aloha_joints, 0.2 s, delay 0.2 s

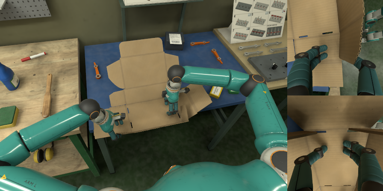R joints 103 49 -68 100 88 -92 -109, 496 -79 869, 0 0 -100, -100 -3 0, 39, tips 0 -29 145, 12 28 146, -12 28 146. L joints 89 88 -64 129 98 -61 51, 424 181 882, 10 -37 -92, -98 14 -17, 39, tips 0 29 146, 12 -28 146, -12 -27 147. Torso joints 401. Base. Camera 24 181 1608, 60 -17 -78, -23 -97 3
[1.548, 1.533, -1.110, 2.244, 1.707, -1.070, 0.896, 0.31, 0.000, 0.029, 0.146, 0.012, -0.028, 0.146, -0.012, -0.027, 0.147, 1.792, 0.859, -1.188, 1.741, 1.542, -1.611, -1.902, 0.31, 0.000, -0.029, 0.145, 0.012, 0.028, 0.146, -0.012, 0.028, 0.146, 0.401, 0.000, 0.000, 0.000]

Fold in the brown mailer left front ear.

[1.671, 1.333, -1.104, 2.082, 1.709, -1.270, 0.637, 0.31, 0.000, 0.028, 0.145, 0.012, -0.027, 0.147, -0.012, -0.028, 0.147, 1.776, 0.857, -1.201, 1.748, 1.516, -1.590, -1.892, 0.34, 0.000, -0.030, 0.146, 0.012, 0.030, 0.148, -0.012, 0.029, 0.148, 0.401, 0.000, 0.000, 0.000]
